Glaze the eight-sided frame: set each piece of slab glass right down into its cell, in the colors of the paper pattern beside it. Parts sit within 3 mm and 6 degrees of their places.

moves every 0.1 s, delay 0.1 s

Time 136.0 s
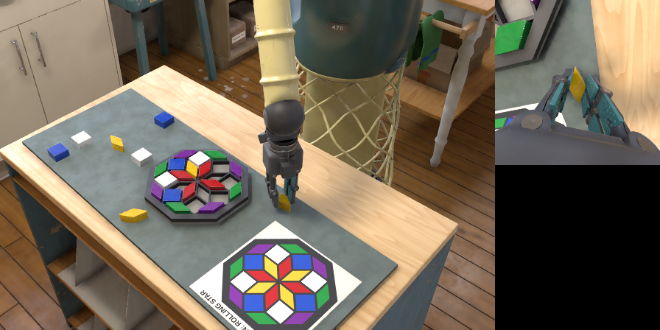C542 R519736490500600500596500527026e506581558

R499486500500501500504
R493479501500502500500
R485476502500503500500
R475479502500505500500
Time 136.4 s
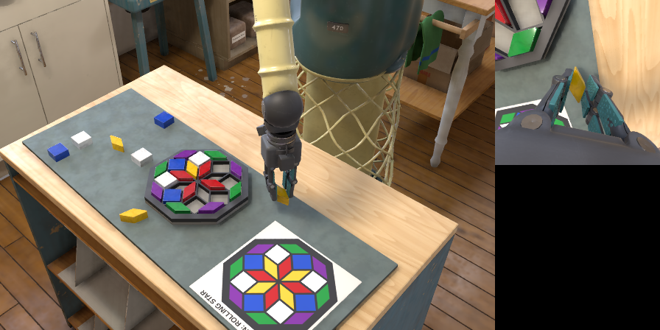C542 R518731490500600500597500526026e505578561

R468485503501506500500
R461492503501507500500
R457498503500507500500
R454501504500506501500
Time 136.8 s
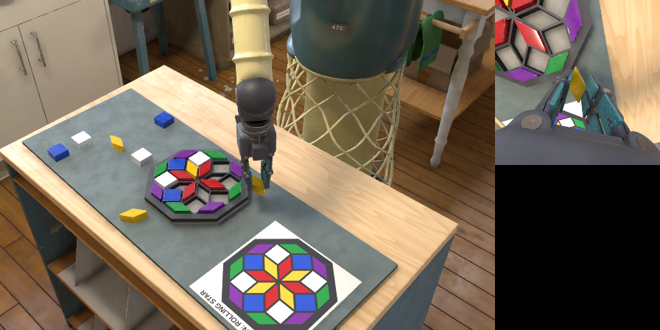C542 R504724491501600500598499517026e497574566

R454501505500506501500
R455501505500507500500
R456501504500507500500
R464502503500506501500
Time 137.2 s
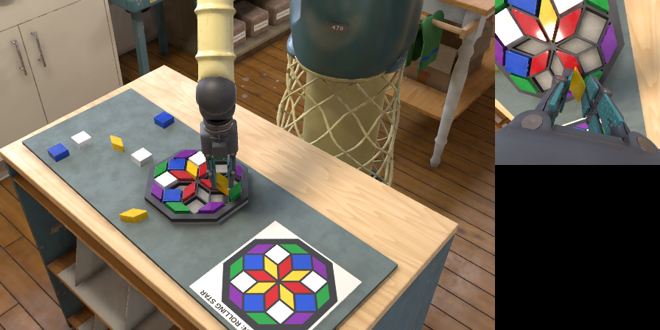C542 R482725493501600500600499506026e486574569

R475503502500504501500
R488501501500502501500
hold
hold
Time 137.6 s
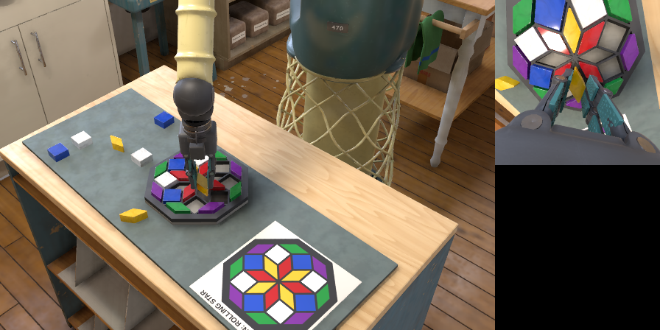C542 R472726494500600500600500501026e480576570

hold
R500505500
R500510501e494506496
R500511501e495507495
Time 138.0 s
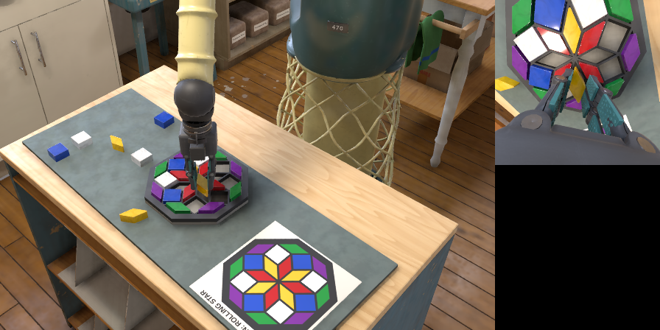C542 R472727494500600500600500501026e480576570

R500510500
R501508500
R501505500
hold
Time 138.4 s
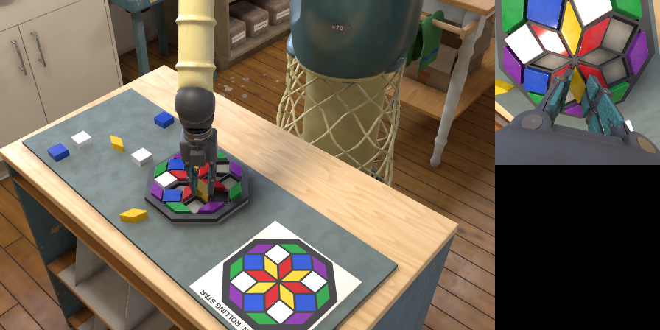C542 R472731494500600500600500501026e479579568

R500501500
R500500500
hold
R500499500500500500515
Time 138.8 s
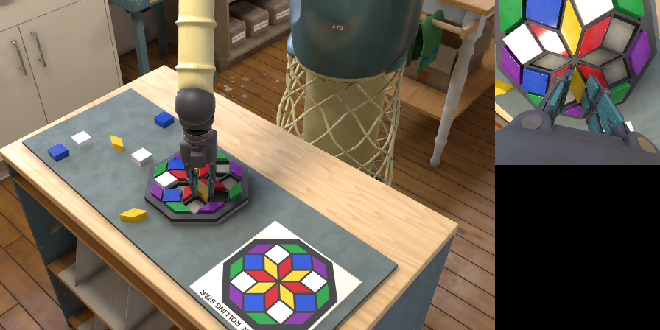C542 R472732494500600500600500501026e479580567

R500499500500500500508
hold
R501500500
R500499501
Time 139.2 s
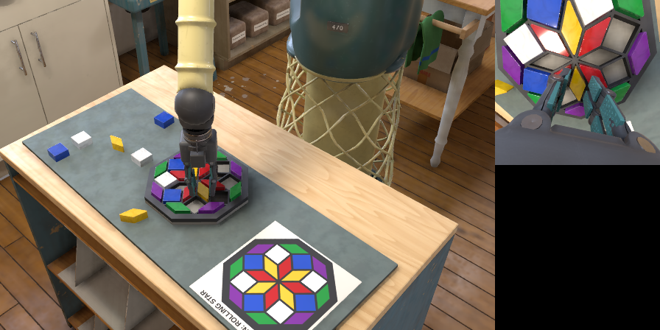C542 R472732494500600500600500501035e479579567

R493493505500503500500
R485487510500506500520
R476488516500509500500
R469493520500510500500
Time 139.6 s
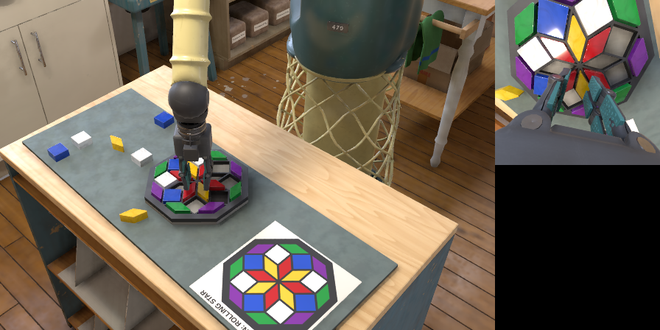C542 R469729496500600500600500496035e478577570

R462498524500511500500
R457499527500511500500
R456500529500511500500
R456500529500511500500
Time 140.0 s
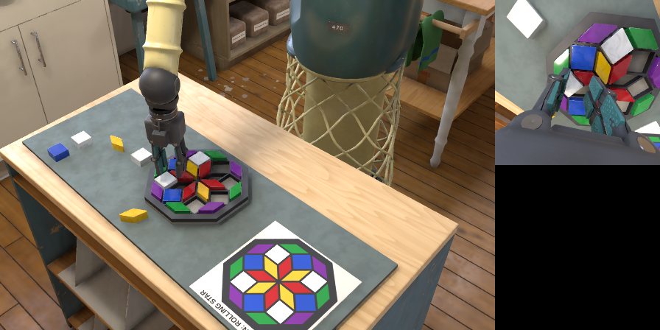C542 R450727508501600500598499478045e470574577

R455500528501512501500
R455500529501512501500
R456500529500511500500
R456500529500511500500
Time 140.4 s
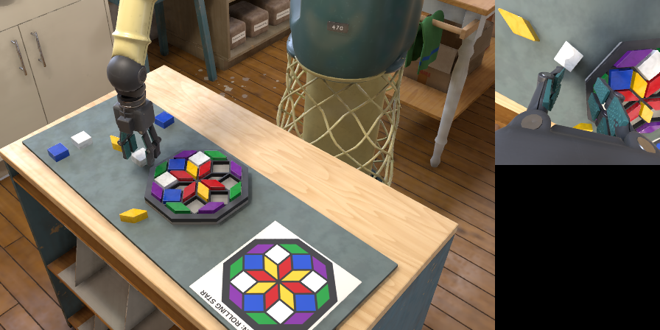C542 R430727520500600500592500461055e460573585

R455499529501511501500
R455499528501511501500
R456499527500511501500
R456501528500511501500
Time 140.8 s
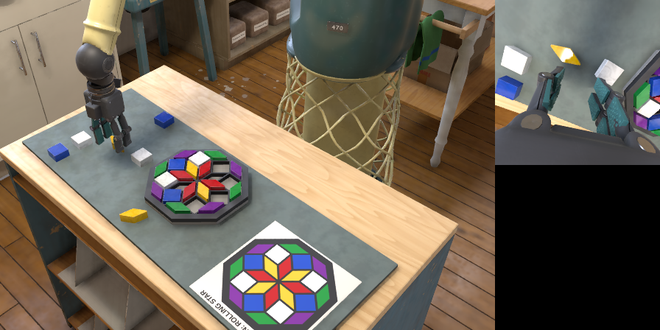C542 R410727533500600500584500446055e450574593

R456503529500511500500e478507518
R457504528501511500500e477509517
R465505523501510501500
R475506516500508501500
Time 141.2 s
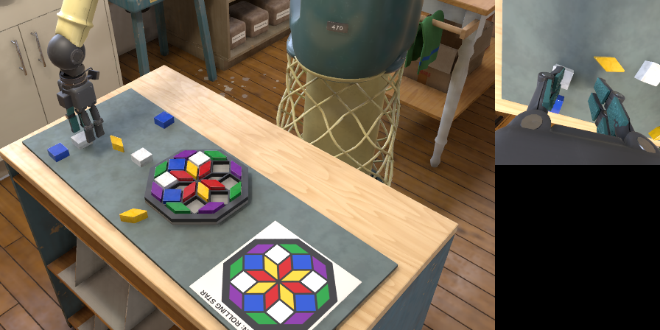C542 R390729546501600500574499432055e440577602

R489503507500505501500
hold
hold
hold
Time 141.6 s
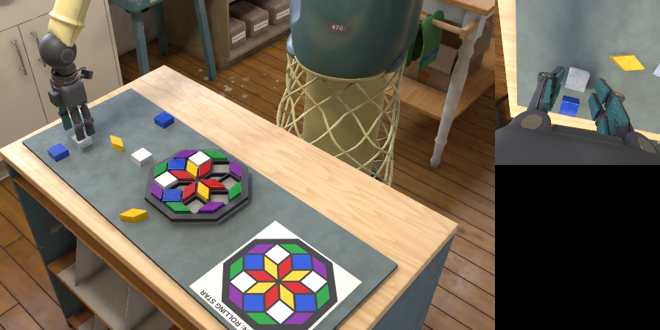C542 R386730548500600500569500428055e437579603

R500507500500499500500
R500514500
R500514500
R500510500
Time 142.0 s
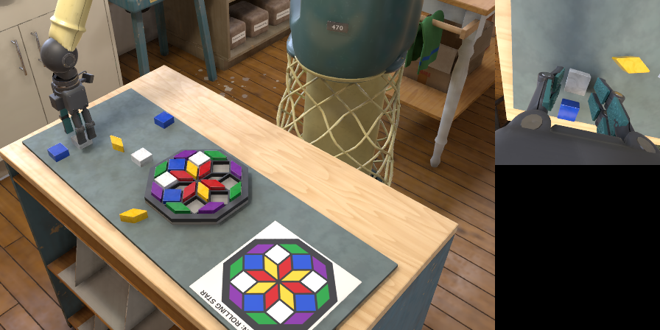C542 R385734549500600500570500428055e436581602

R501505500
hold
hold
R500500500500500500479
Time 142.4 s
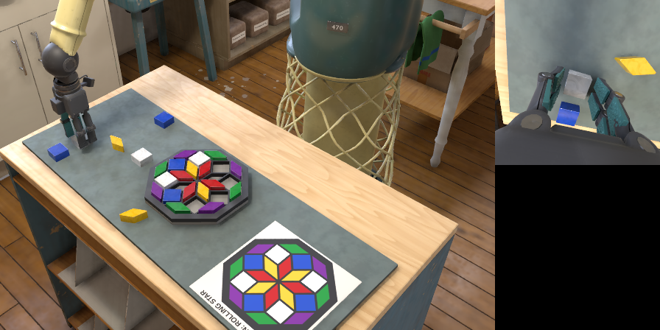C542 R385736548500600500570500428055e435583601

hold
hold
hold
R501498500
R501493500
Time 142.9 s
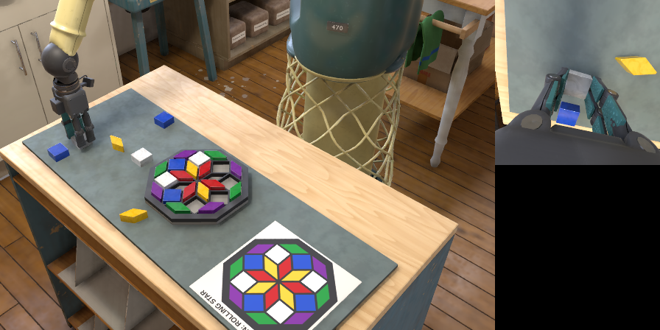C542 R385736548500600500570500428040e435583601

R502486499
R508478494
R515475489
R524479482
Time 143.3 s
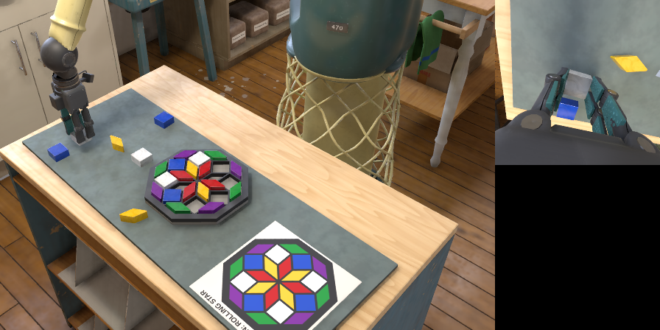C542 R387731547500600500570500428040e438579602

R531486476
R537492471500499500500
R541497468
R543499466
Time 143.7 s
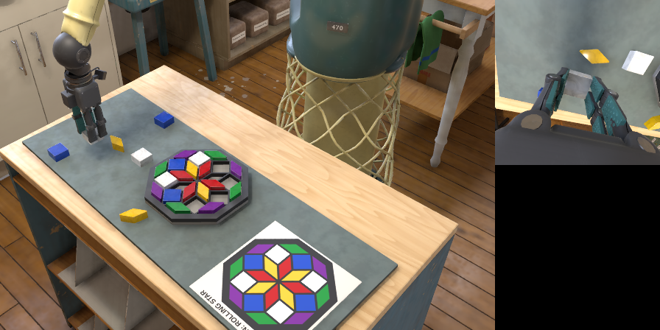C542 R399725537500600500570500429040e448574596

R544499466
R544499466
R543499466
R543499467
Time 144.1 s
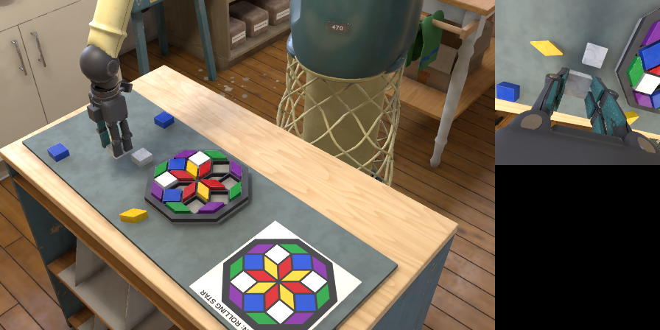C542 R419724522500600500570500429040e460573585

R543500467
R544500466
R543499466
R543499466
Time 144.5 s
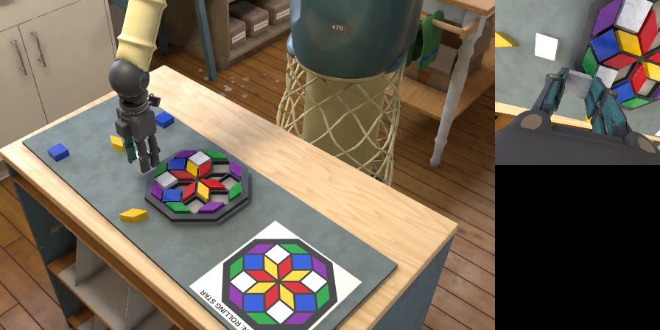C542 R438725507500600500570500429040e474574575

R543499467
R543500466
R541501467e523509483
R534503474
